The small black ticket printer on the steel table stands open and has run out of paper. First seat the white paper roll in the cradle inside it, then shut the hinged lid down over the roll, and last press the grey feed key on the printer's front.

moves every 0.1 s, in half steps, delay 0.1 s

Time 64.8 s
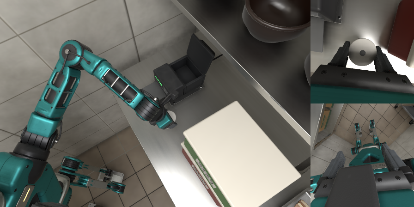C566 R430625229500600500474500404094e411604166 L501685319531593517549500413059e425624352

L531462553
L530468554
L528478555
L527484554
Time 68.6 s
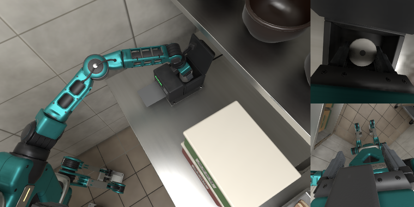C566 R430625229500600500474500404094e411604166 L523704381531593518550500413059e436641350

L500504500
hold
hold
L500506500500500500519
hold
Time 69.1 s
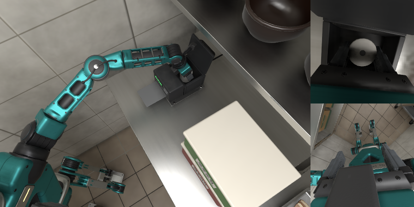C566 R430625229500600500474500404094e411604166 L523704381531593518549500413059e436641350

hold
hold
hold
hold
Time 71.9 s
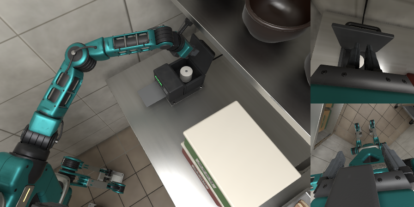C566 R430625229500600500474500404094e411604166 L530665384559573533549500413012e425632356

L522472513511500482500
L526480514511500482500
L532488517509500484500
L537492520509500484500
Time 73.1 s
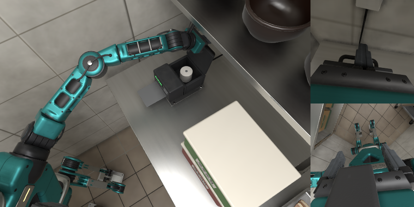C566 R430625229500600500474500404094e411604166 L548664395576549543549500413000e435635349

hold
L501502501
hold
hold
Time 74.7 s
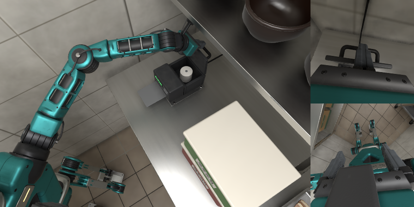C566 R430625229500600500474500404094e411604166 L537664389569560539550500413000e427633355

L477502486495500507500
L478504487495500507500
L478508487497500505500
L478510487497500505500
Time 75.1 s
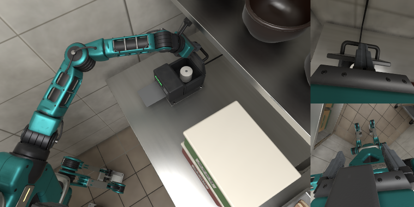C566 R430625229500600500474500404094e411604166 L532665385566565538550500413000e422634358

L477510489497500505500
L478510487497500505500
L478512487
L479512489499500501500
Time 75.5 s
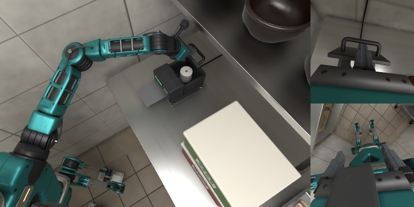C566 R430625229500600500474500404094e411604166 L527667383564568536549500413000e420636360

L485510492499500501500
L491506492500500503500
L496504496
L499502499
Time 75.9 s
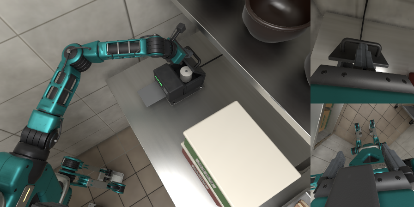C566 R430625229500600500474500404094e411604166 L524669381563569536549500413000e417640362

hold
hold
hold
hold
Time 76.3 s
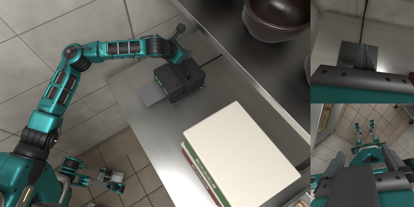C566 R430625229500600500474500404094e411604166 L524669381563569536550500413000e417640362

hold
L492500491500494500500
L484500479501490499500
L478502469502484496500
L469506463502480496500
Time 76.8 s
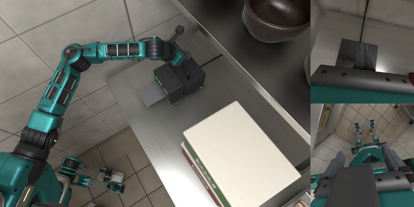C566 R430625229500600500474500404094e411604166 L522669379562569539553500415000e416641363

L464508460503478497500
L463508458503476497500
L463510458504474496500
L461512460504476496500
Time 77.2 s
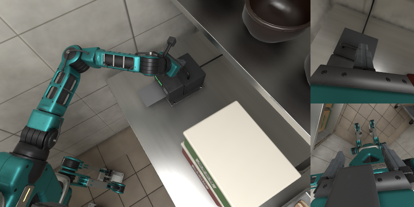C566 R430625229500600500474500404094e411604166 L514671369555566551568500427000e414643364

L460516458503484497500
L457520455503492497500
L456522454504496496500
L454522455504496496500
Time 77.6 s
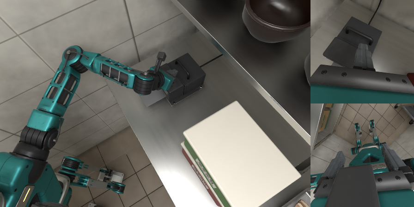C566 R430625229500600500474500404094e411604166 L506674361551563559575500434000e414646364

L456526459503496497500
L458530465503496497500
L465534473504494499500
L471540480504494499500
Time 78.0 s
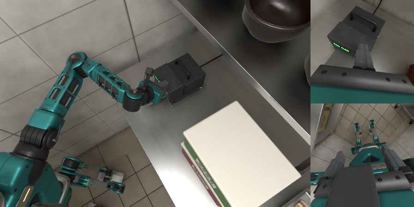C566 R430625229500600500474500404094e411604166 L496679352552559562577499436000e412656365

L480544486504498496500
L483550493504500496500e493538501
L489550497504500496500
L492546497
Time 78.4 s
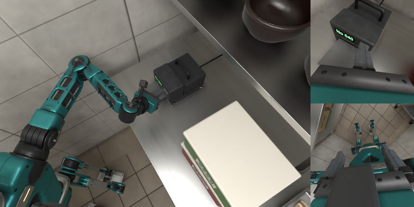C566 R430625229500600500474500404094e411605167 L491690348552555566579500438000e411661365

L496536498501500499500e499508499
L497526500503500500500e501508499
L500512500
L500506500500500500500
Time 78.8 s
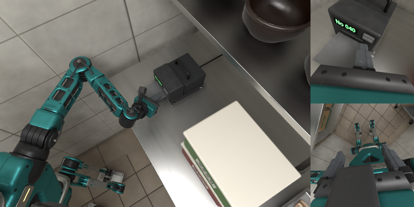C566 R430625229500600500474500404094e411604167 L490697348552553567579500438000e411662365

hold
L500500500
hold
L508500503
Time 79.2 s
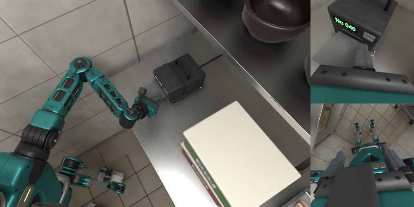C566 R430625229500600500474500404094e411605167 L490698348553553567579500438000e411663365

L515500508
L516498509
L515500508
L512500508
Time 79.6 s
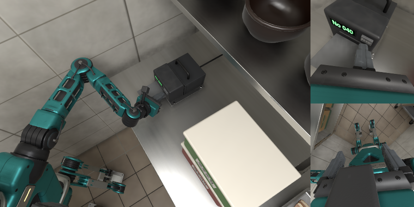C566 R430625229500600500474500404094e411605167 L493698349552553567579500438000e412664365

L511502506
L510500505
L507500505
L508500506
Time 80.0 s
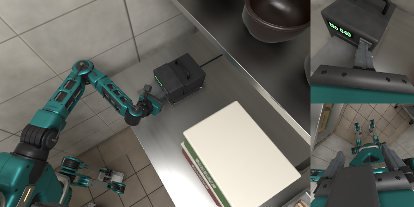C566 R430625229500600500474500404094e411605167 L495698351552553567579500438000e412666365

L508500506
L508500506
hold
hold
L507500505
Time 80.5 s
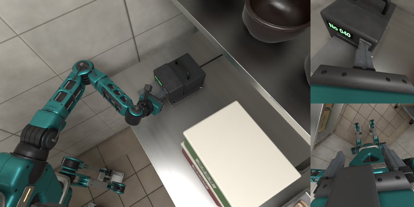C566 R430625229500600500474500404094e411605167 L495698351552553567579500438000e412667364

L503500503
L496500498
L488500495
L481502490
L479502489e496488501
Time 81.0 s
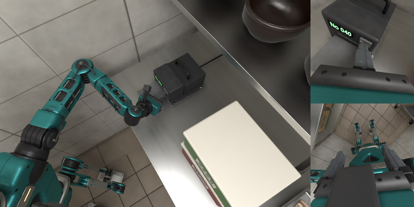C566 R430625229500600500474500404094e411605167 L493698350553553567579500438000e412662365

L481500488
hold
L496500498
hold
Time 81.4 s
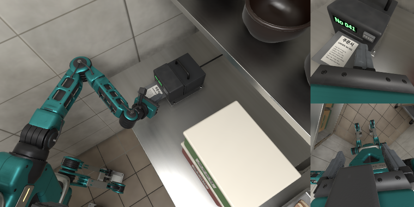C566 R430625229500600500474500404094e411604166 L490698348553553567578500438000e411662365

hold
L497490494499500501514e500506500
L494482487497500503511e501510499
L491472478494500505500
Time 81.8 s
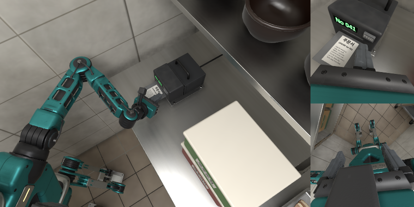C566 R430625229500600500474500404094e411604166 L489696347552554566579500438000e411663365

L490466474493500507521
L492458473490500507500
L492456473490500507524
L491460475491500508500
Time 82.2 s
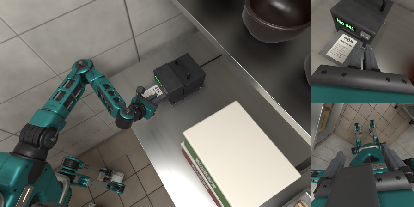C566 R430625229500600500474500404094e411604166 L487689342550560563579500438016e414666364

L496464477491500508500e528500489
L497468481493500507516e520466498
L496474487494500505500e510458502
L498478491494500503500e506466500
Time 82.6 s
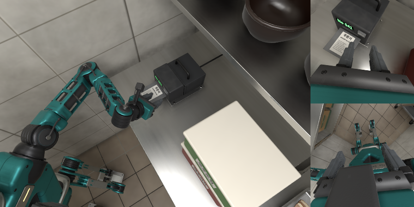C566 R430625229500600500474500404094e411604166 L486681337546566559578500438044e419665362

L500480492494500503500e506468500
L499482490496500504500e507472499
Re497504503 L499482490496500504514e507472499
L499482490494500503500e507472499
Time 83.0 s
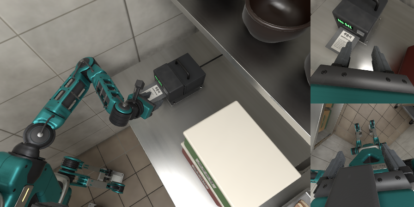C566 R430625229500600500474500404094e412603166 L486677335544570556578500438050e420658362

L500472492494500503500e507468496
Re500502503 L502474490496500504500e507466496
L502482487496500504500
L502466487494500505515e509462492
